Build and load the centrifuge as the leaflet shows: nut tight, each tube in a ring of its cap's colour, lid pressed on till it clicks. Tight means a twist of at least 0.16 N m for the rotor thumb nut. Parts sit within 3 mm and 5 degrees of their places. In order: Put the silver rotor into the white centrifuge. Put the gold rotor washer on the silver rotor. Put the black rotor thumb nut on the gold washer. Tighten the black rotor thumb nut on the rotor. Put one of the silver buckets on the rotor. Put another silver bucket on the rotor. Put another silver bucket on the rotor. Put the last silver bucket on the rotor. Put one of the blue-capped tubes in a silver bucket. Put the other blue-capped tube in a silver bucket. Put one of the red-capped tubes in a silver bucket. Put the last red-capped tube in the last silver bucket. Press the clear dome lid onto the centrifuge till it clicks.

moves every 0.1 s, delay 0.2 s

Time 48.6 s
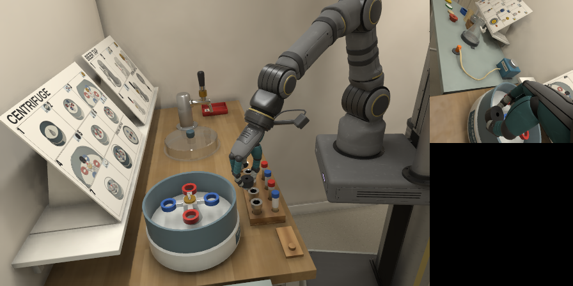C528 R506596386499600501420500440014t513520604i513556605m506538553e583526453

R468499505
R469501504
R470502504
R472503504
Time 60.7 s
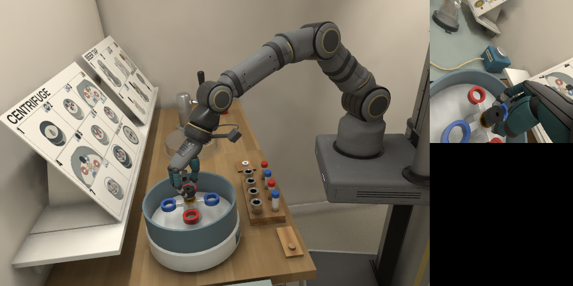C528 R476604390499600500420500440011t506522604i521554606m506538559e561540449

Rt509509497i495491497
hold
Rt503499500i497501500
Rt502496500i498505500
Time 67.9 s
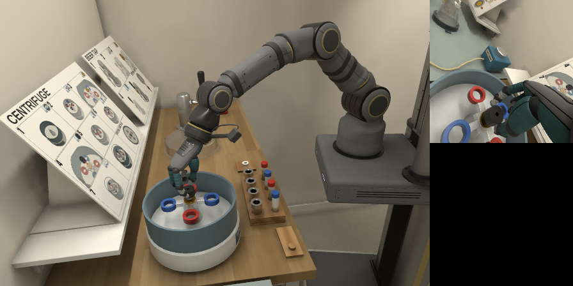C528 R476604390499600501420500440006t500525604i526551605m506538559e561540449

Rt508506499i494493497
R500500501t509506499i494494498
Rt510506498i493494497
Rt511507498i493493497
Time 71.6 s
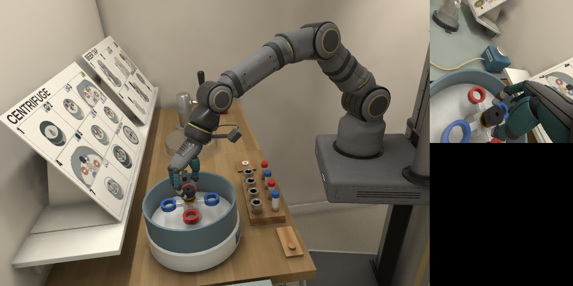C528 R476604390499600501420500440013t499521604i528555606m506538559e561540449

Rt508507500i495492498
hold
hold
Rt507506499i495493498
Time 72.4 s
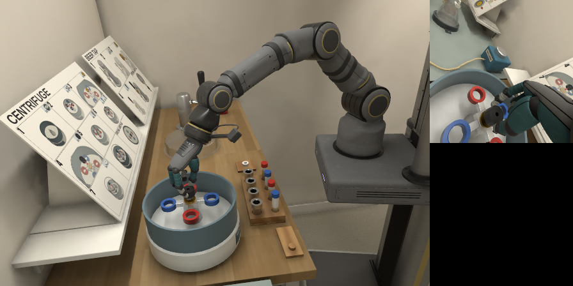C528 R476604390499600500420499440008t503524604i524552606m506538559e561540449

hold
Rt500500499i499501500
Rt498497500i501503500
Rt498496500i503504500
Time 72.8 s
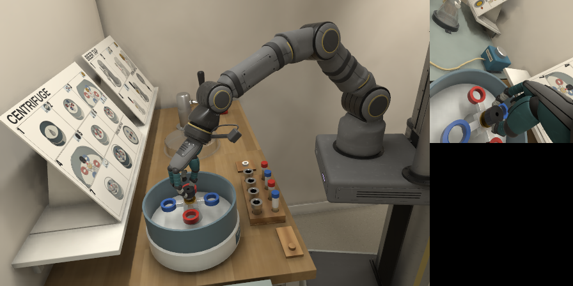C528 R476604390499600500420500440010t504523604i523553606m506538559e561540449

Rt498498500i503502500
Rt497500500i503500500
Rt496502500i503498500
Rt496503500i503497500
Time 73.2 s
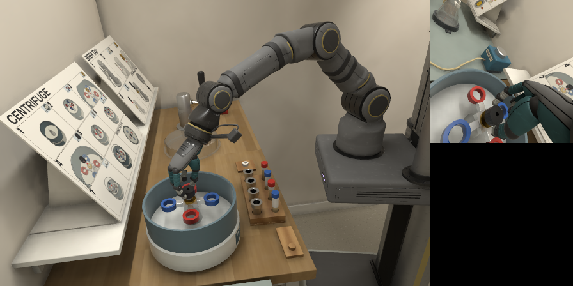C528 R476604390499600501420500440015t501520604i526557606m506538559e561540449

Rt499504500i501496500
Rt504507500i498493499
Rt507510499i494490498
Rt508510499i494490498
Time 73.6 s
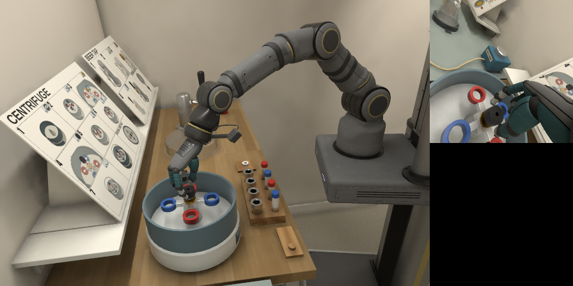C528 R476604390499600501420500440008t499524604i528552606m506538559e561540449

Rt508506500i495493498
hold
hold
Rt507506499
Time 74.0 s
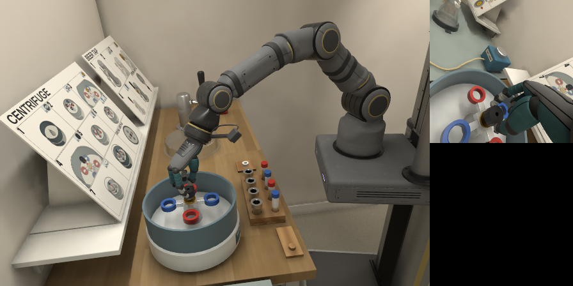C528 R476604390499600500420499440007t501525604i526551606m506538559e561540449

hold
hold
hold
hold
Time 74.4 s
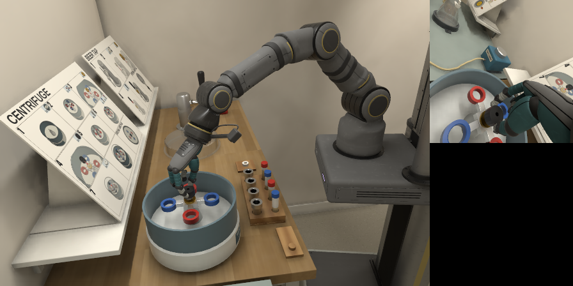C528 R476604390499600500420499440007t501525604i526551606m506538559e561540449

Ri496493498
Rt503506499i497495498
Rt499500500i501500499
Rt497497500i503503500
Rt499496500i501504500
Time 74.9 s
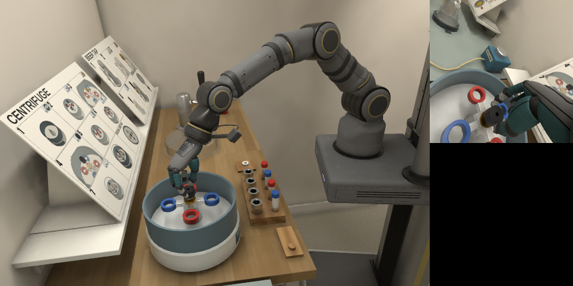C528 R476604390499600500420500440007t500524604i526552606m506538559e561540449

Rt504494500i496506500
Rt510494500i490506500
Rt513495500i488505500
Rt499501500i501500500
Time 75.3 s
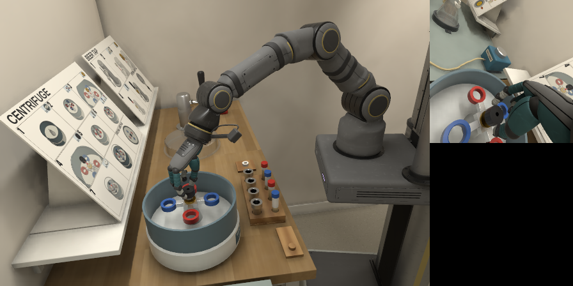C528 R476604390499600501420500440016t503519604i523558606m506538559e561540449

Rt501500500i498501500m500499502
Rt504500501i496502500m499499504
hold
Rt504506500i496497500m500500502
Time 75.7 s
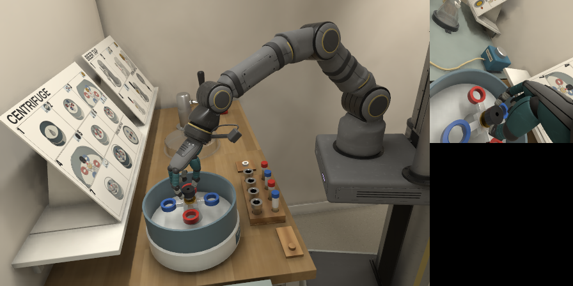C528 R476604390499600501420500440018t509518604i517561606m505537561e561540449

Rt501507500i498495500
Rt500507500i499494500
Rt500501499i499493499
Rt500504499i500496499
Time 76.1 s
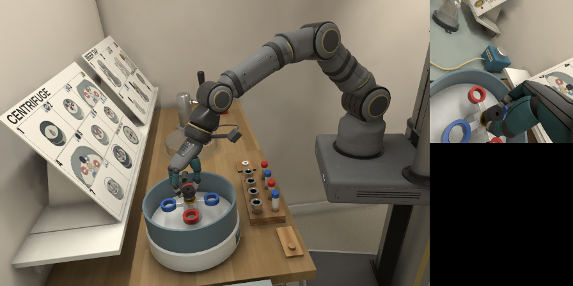C528 R476604390499600501420500440014t512520605i513558606m505537562e561540449

Rt501509498i501493498m500500499
Rt501512498i501491498m500500497
Rt501512497i501492498
Rt501511498m500500497
Rm500500497
hold
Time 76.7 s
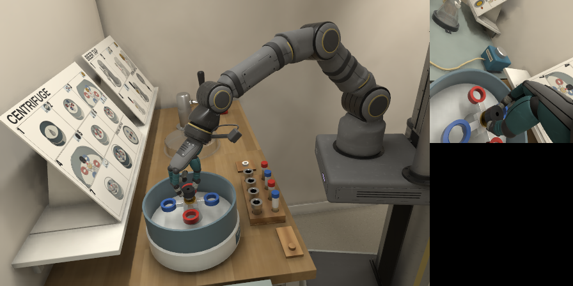C528 R476604390499600501420500440013t512521605i512556606m506537559e561540449

hold
Rm500500497
hold
hold
Rm500500498
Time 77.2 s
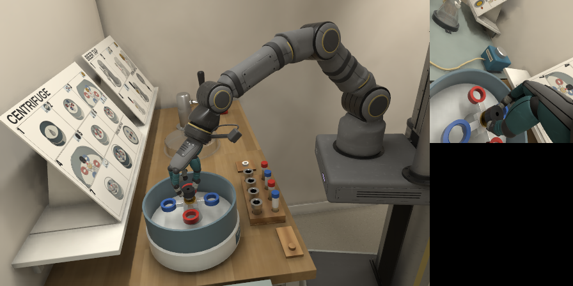C528 R476604390499600501420500440013t512520605i512556605m506537555e561540449

hold
hold
Rm500501499
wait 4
Rt500504499i500496499m500500501
Rt500496500i500504500m500500502
Rt498495500i502505500
Rt493498500i507503500m500500502
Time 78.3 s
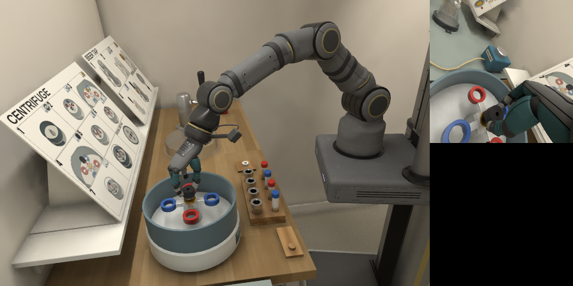C528 R476604390499600501420500440015t512519605i512557605m506538554e561540449

Rt487502500i512498500m500500502
Rt486507500i514494500
Rt490508499i509492500m500500502
Rt498509499i503492499
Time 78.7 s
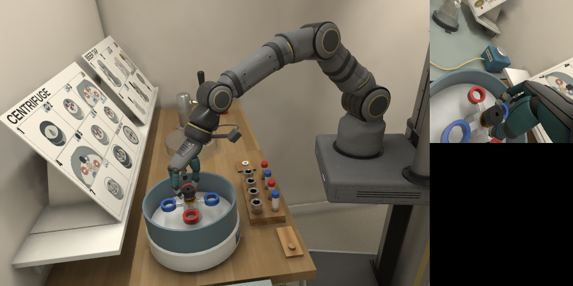C528 R476604390499600501420500440016t500519605i524558606m506538556e561540449

Rt505510500i496490498
Rt508510501i494490498
Rt508506501i494492498m500500501
Rt509505500i495493498
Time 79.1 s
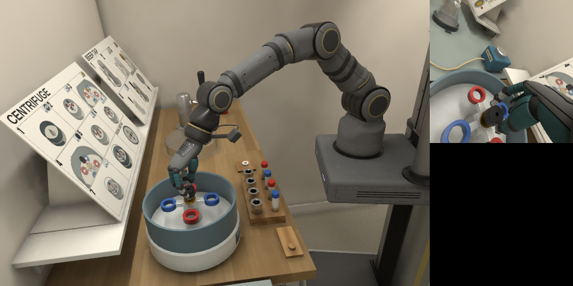C528 R476604390499600500420499440005t498527605i527551605m506538557e561540449

Rt509505500i494493498
Rt510505499i494494497
Rt510505499i493494497
Rt511506498i493493497
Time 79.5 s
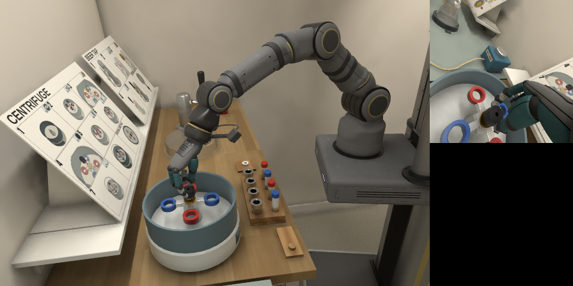C528 R476604390499600500420499440007t501525605i523553606m506538558e561540449

Rt511506498i494492497
Rt511507498i495492497
hold
Rt504498500i497501500
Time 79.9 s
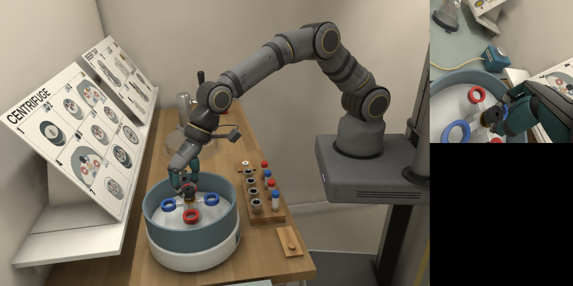C528 R475604390499600500420500440013t508521605i515556606m506538558e561540449

Rt501496500i498504500
Rt500495500i499505500
Rt496497500i504503500
Rt490501500i510499500
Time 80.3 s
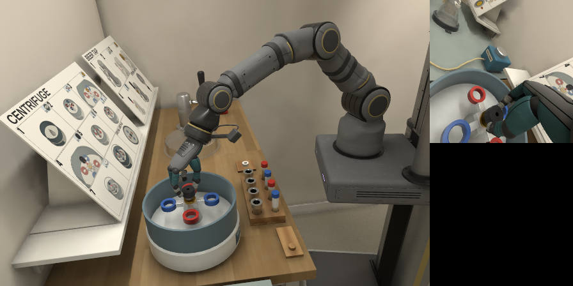C528 R476604390499600500420500440018t512518605i512559605m506538558e561540449

Rt486505500i514495500
Rt487508499i512493500
Rt495509499i506492499
Rt503510500i499491499
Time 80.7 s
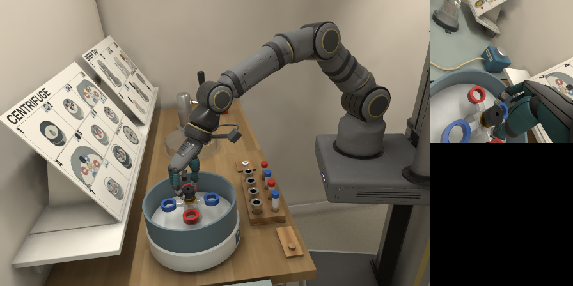C528 R476604390499600501420500440014t498520605i526556606m506538558e561540449

Rt507511500i494489498
Rt509507501
Rt508505500
Rt509505500i495494498
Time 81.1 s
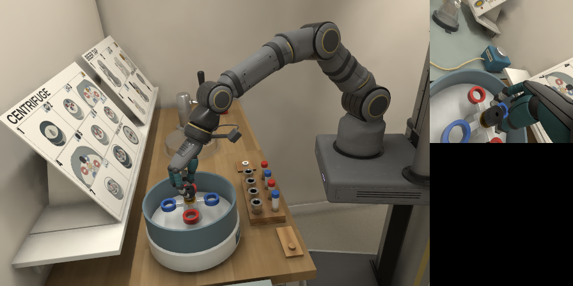C528 R476604390499600500420499440005t499526605i526551606m506538558e561540449

Rt509505499i493494497
Rt510505499i493494497
Rt511506498i493494497
Rt511507498i493493497
Rt511508498
